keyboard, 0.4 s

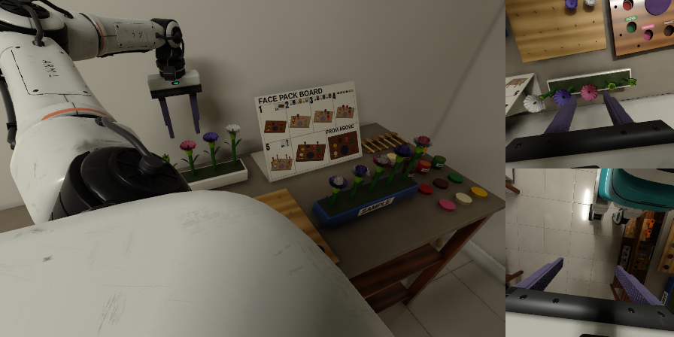R 305 229 -149, 0 100 0, -36 0 93, 128. L -204 376 643, 0 100 0, -93 0 -36, 64. Base. Head 69 39. Camera 602, 0 63 78, 100 0 0

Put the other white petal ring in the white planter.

L> d1 r1 B -24 0 0.2
